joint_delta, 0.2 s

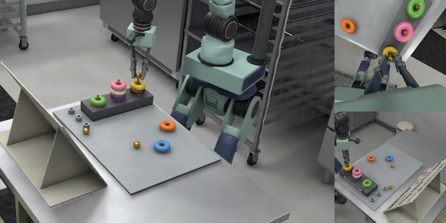R joints 9 9 -11 121 2 51 -46, 389 -121 135, 0 0 -100, 43 -91 0, 22. Torso joints 343. Base. Camera 1871 941 1098, -72 -45 -52, -57 81 9

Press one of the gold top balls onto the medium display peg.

R500501500501500498500478 B500500500
